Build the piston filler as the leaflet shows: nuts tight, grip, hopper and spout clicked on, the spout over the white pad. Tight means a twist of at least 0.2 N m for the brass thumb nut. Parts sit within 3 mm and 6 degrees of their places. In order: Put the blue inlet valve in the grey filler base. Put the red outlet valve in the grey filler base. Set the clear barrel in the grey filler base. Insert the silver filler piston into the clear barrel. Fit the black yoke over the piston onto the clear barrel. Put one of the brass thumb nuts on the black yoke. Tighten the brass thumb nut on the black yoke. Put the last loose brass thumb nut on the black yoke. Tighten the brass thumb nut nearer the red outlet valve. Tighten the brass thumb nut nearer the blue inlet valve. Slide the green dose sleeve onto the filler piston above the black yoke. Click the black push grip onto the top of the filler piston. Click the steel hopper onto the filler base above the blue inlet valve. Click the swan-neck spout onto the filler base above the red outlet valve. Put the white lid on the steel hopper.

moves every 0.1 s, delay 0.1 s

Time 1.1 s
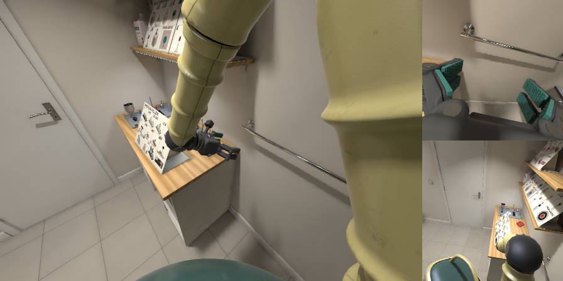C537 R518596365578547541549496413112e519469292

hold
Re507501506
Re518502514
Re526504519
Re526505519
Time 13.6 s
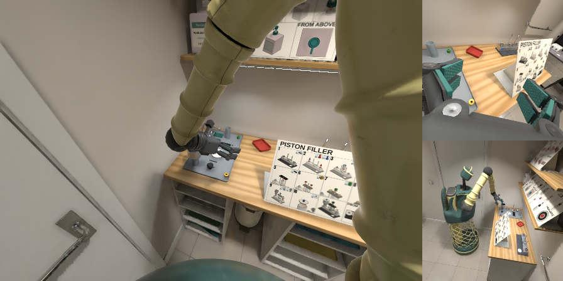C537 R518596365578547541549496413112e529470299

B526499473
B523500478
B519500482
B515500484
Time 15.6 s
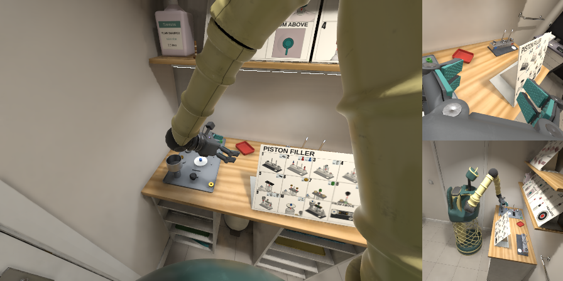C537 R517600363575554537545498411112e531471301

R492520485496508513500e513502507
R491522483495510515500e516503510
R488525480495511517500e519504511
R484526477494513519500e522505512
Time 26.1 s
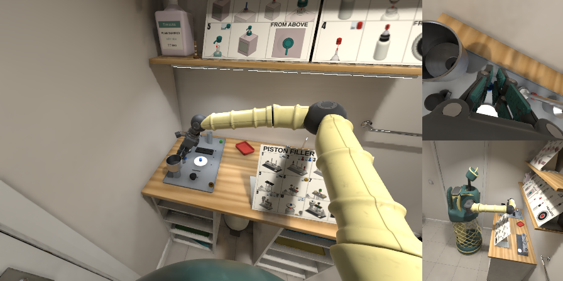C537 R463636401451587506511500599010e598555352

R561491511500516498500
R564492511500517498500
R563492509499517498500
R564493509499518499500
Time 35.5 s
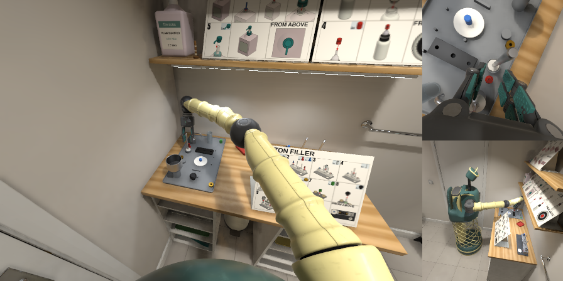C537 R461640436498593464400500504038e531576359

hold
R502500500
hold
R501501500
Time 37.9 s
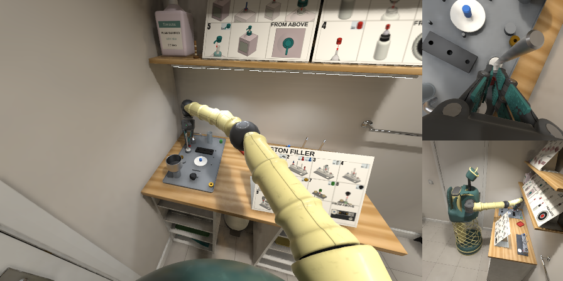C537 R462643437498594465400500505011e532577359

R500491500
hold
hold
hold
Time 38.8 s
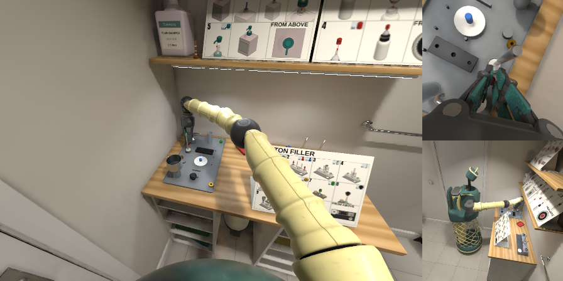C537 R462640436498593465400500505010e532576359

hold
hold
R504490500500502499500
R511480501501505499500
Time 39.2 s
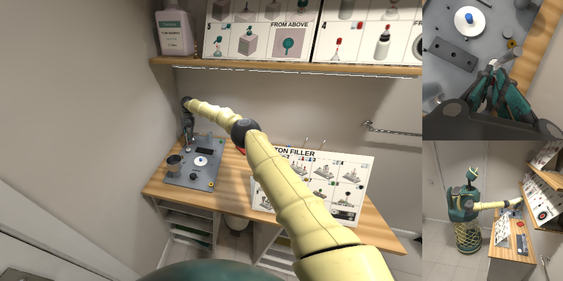C537 R463639436498593464400501506010e533575359

R525474501503509500500
R540475499503514500500e563471503
R553479496503519500500e574462499
R560483492502522500500e581464492
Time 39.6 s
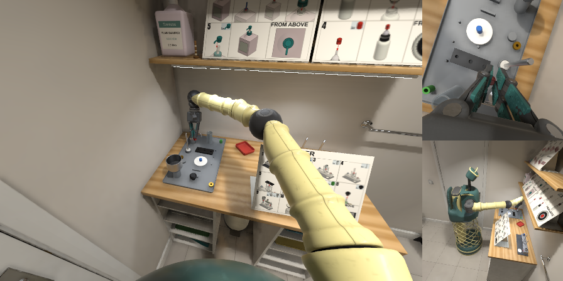C537 R478629436493595470403501526010e557562360

R563488487501524500500e583474488
R564493484501524500500e582482483
R565496484500523500500e576486479
R566496484499523500500e571486475
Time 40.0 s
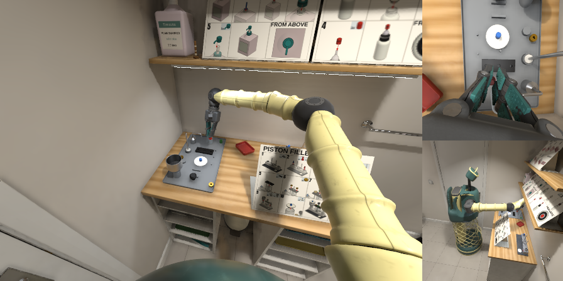C537 R505626430484596477418500557010e592552353

R565496483499523500500
R564497483499523500500
R563498482499523500500
R562499481499523500500
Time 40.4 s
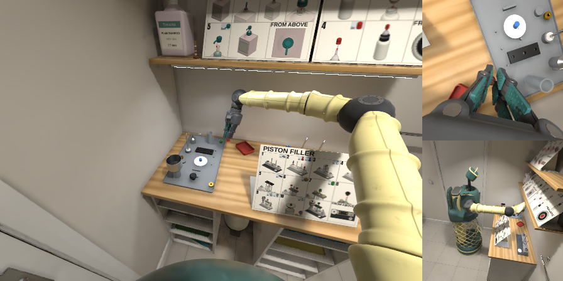C537 R533624423477596484442500582010e620548340

R561498482500522500500
R561498484500522500500
R562498484499523500500
R563498483499523500500
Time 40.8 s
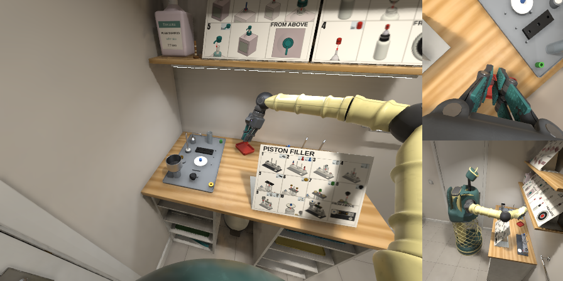C537 R559624415472596492473500596010e642547322

R563498483500523500500
R563498483500523500500
R563498484500523500500
R563499485499523500500
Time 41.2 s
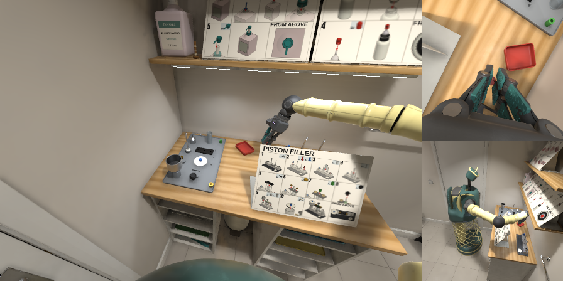C537 R587623408470596503508500600010e660548302

R564500485499523500500
R563501485500523500500
R561501485500524500500
R560501484500524500500
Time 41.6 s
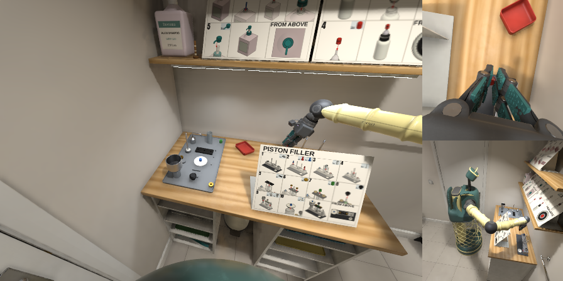C537 R614624402472595513542500591010e672552283

R561500486500524499500
R563500487500524499500
R563500489500524500500
R562502491501524500500
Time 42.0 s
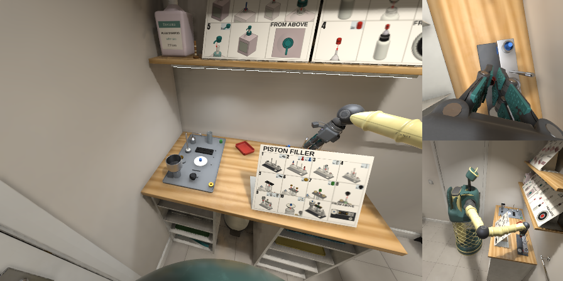C537 R642624396478595522572501570010e679559266

R560503497501525500500
R557503503501524500500
R549505513502522500500
R539506521502519500500
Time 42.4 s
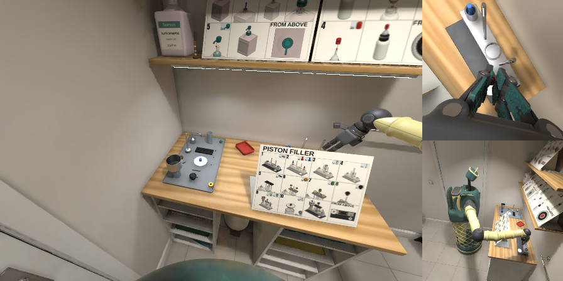C537 R666626397485594530591501540010e680562260

R525506520502513499500
R513505514502508499500
R504502508501504499500
R499500505501502499500
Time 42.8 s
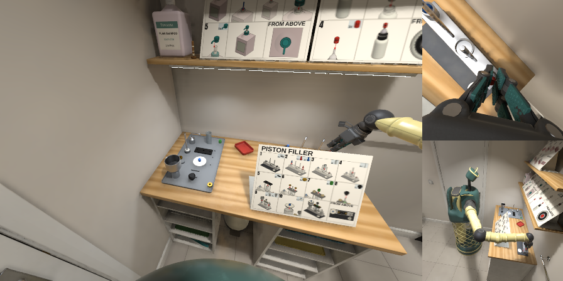C537 R673629404490594534596501527010e676561265

hold
R495499502
R495498501
hold
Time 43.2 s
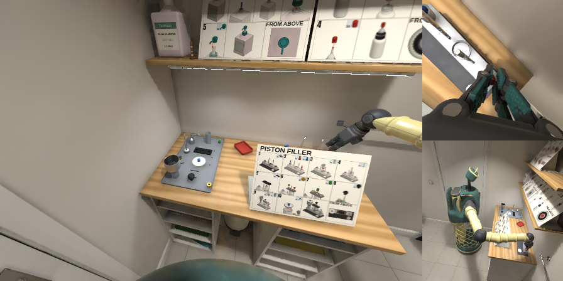C537 R671630405491593534597500526010e675560265

hold
hold
R499503498499500500500
R499506497
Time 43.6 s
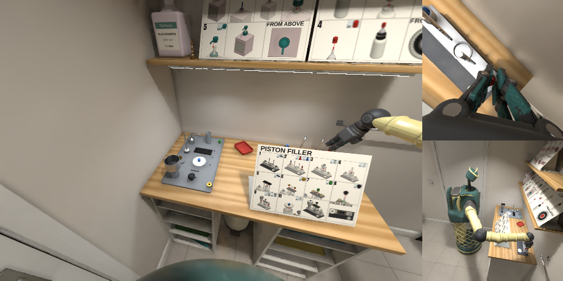C537 R671629404491594534596500526010e676560265

hold
R500503499
hold
hold
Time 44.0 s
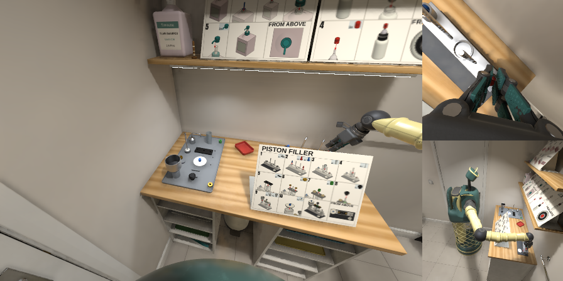C537 R673630404491594533596500526010e678561265

hold
hold
R502500500
hold
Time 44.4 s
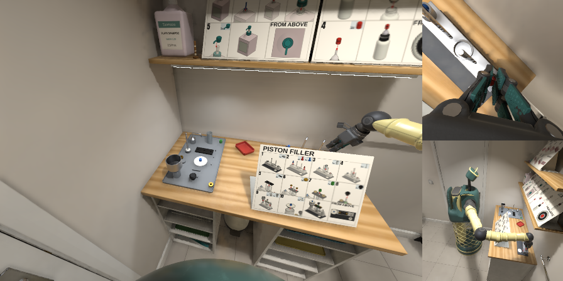C537 R674631404491594533596500526010e679561265

R501500500
hold
hold
hold
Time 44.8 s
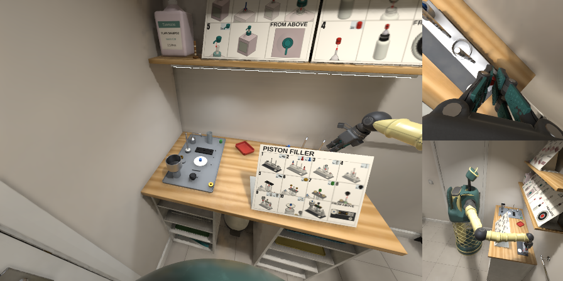C537 R675631404490594534596500526010e679561265

R497499501
R496499501
R496501501
R497503500
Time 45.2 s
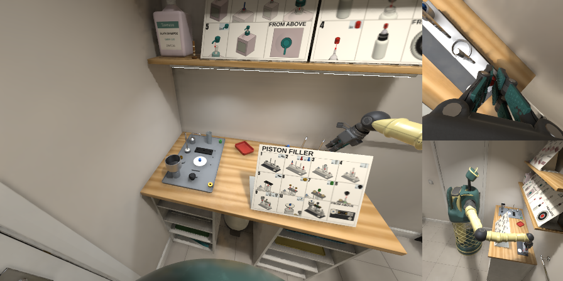C537 R673632404490594534596500526010e677561266

R498507500
R499510500
R500512500
R500509499
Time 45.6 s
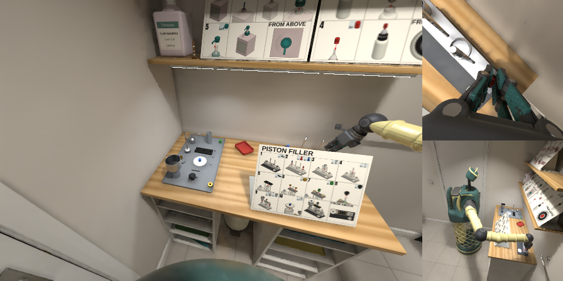C537 R673635404491594533596500526010e678561266

R500506499
hold
hold
R501501500500500500515
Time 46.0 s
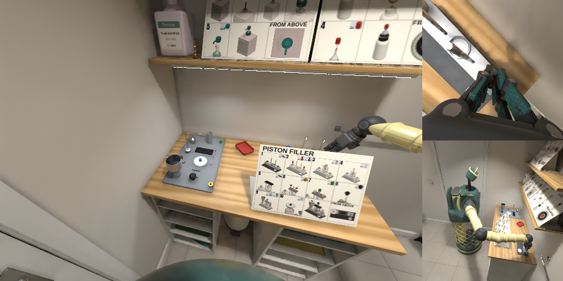C537 R674636404491594534596500526010e679562266

R501501500500500500513
hold
hold
R500495500
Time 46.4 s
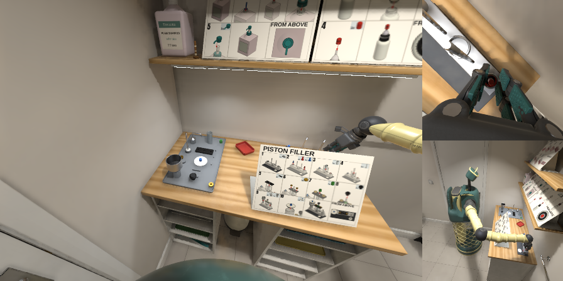C537 R675637404491594533596500526024e679562266

R499487500
R497480497
R493479491
R485482484
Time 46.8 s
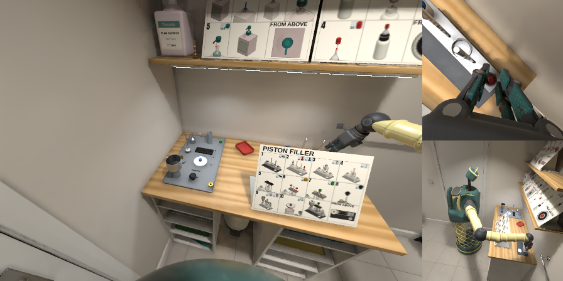C537 R674631403491594534597500526024e679561265

R476485479
R467488481501500500505
R460489487
R453491495501500501506
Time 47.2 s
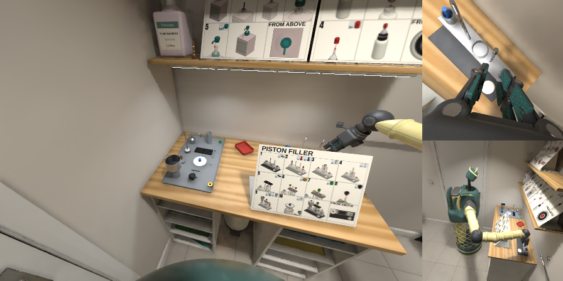C537 R660625395491593535597500526029e679563256

R443492503502500501500e498497508
R437494509502500501503
R436496513503500501500
R437497517504500501504
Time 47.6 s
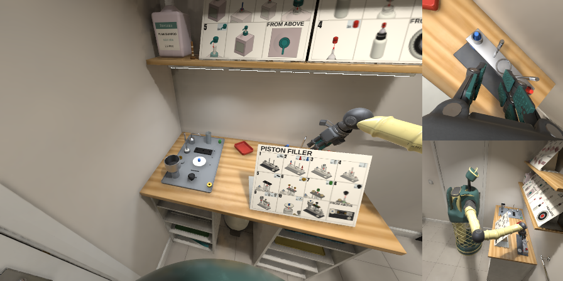C537 R634622398490592539597500525037e676559263

R437499519504500501500
R438500522504499501503
R439501523505499502500
R442502524505500502503e483489536
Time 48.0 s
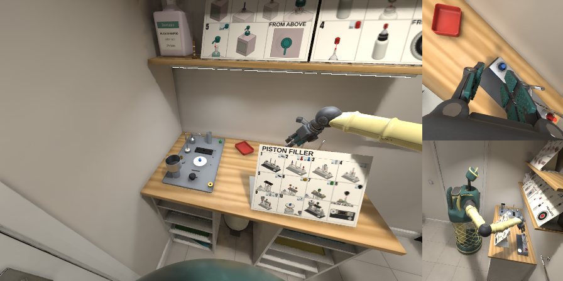C537 R609622407489589544597499526044e673550278

R446503523505500503500
R447504524505500503503
R444501524505500502500
R439500524506500501503
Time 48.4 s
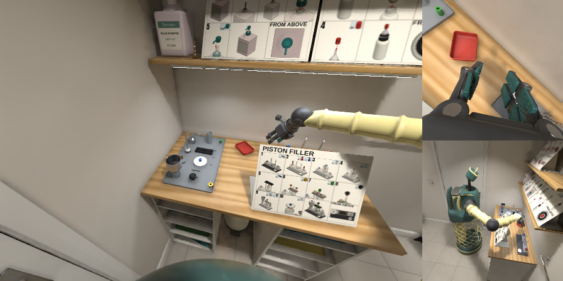C537 R585623417487586550597500526051e662544295

R437501524506500501500
R439502524505500502500
R442501523505500502500e466496540
R442501523506500502500e465501539
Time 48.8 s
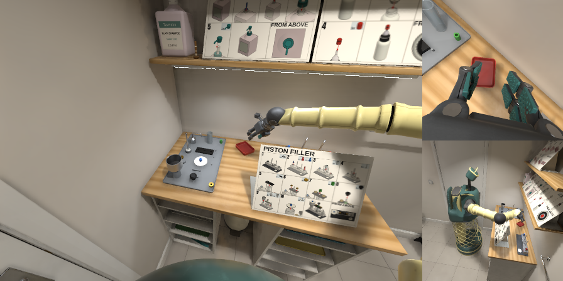C537 R559624427485582556597500525054e648540313

R439502524506500501500
R439502526506499501500
R440501526506499502500
R443501526506500502500
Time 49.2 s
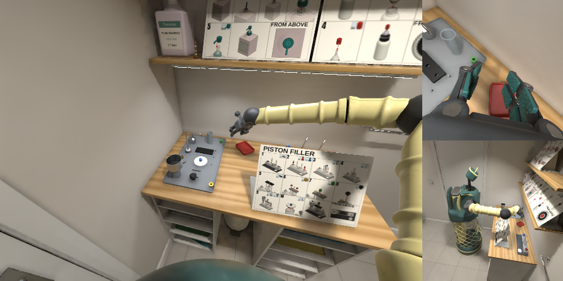C537 R534624438483577562597500526054e631540330

R443502525506500501500
R446503524506500501500
R451502522505500501500
R459501519505500501500
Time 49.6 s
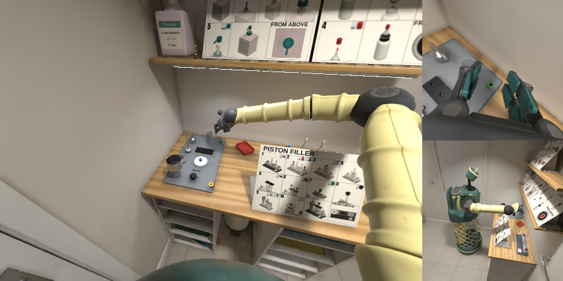C537 R510626448482572567597500526054e612542342

R466501515504500501500
R475502511503500501500
R483503508e487509508
R491503505502500501500
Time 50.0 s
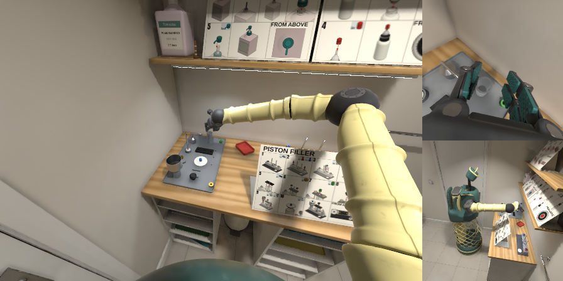C537 R499627453481569570597500526054e602545348

R495502503
R498500502
R500499500
hold
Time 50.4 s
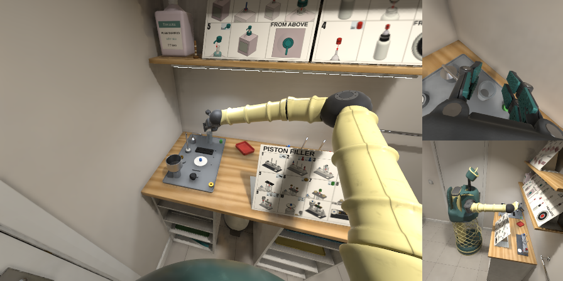C537 R497627453481568571597500526054e601547349

R501500500
hold
hold
R499499500
R499499500
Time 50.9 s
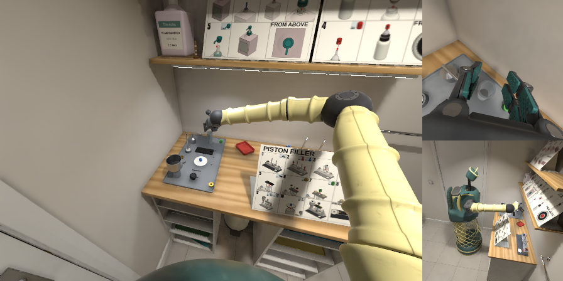C537 R497627453481568571597500526054e601547349

R499499500
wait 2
R498510499
R498522498
R498529498
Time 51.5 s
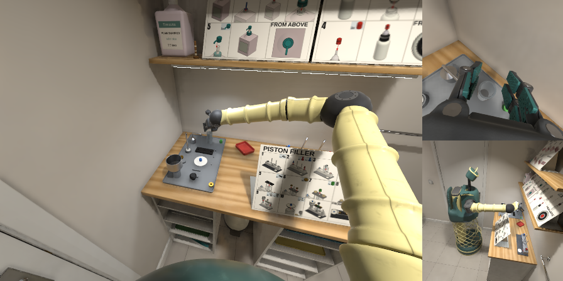C537 R496630453481568571596500526054e600549350

R498528499500501500500
R499522499
R499515499
R500506499
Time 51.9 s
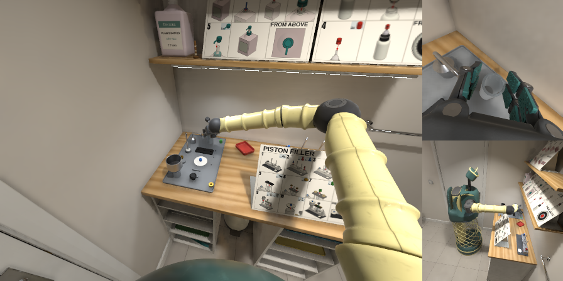C537 R496641453481568571597500525054e599555351

hold
hold
R499500500500500500495
hold
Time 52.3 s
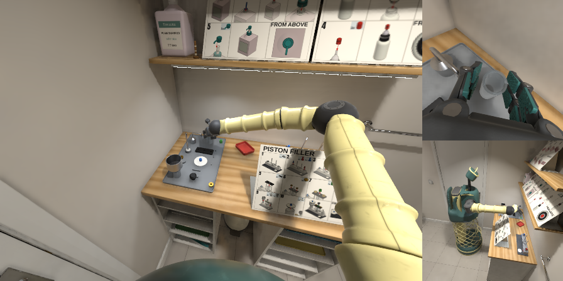C537 R496642453481568571597500525054e599555351

hold
hold
R500499500500500500482
hold
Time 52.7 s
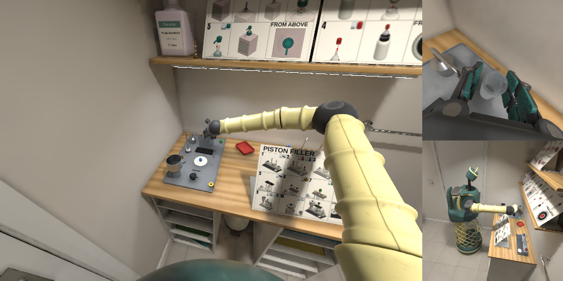C537 R496642453481568571597500525045e599555351

hold
hold
R500499499
R500492499
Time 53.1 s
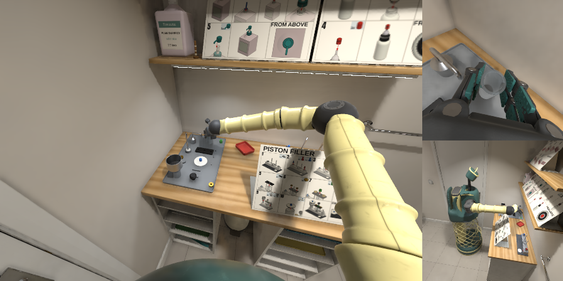C537 R496642453481568571597500525041e599555351

R501485499
R501482500
R501484500
R500490500
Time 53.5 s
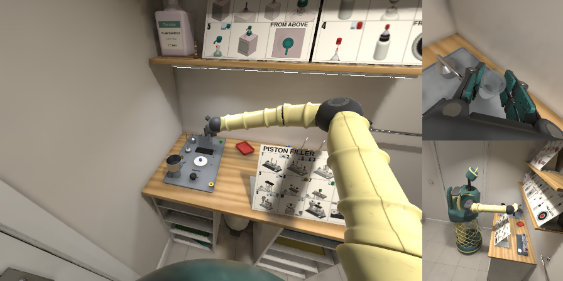C537 R496635453481568571597500525041e600551350

hold
hold
hold
R511496498500503500500
R523492496500506500500
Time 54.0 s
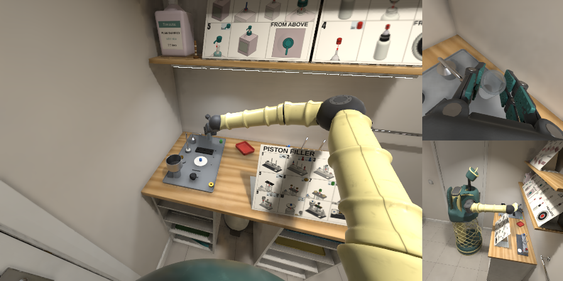C537 R497634452482568571597500525041e601550349

R537489494500510500500
R547489492500513500500
R555489491501515500500
R560489491501517499500
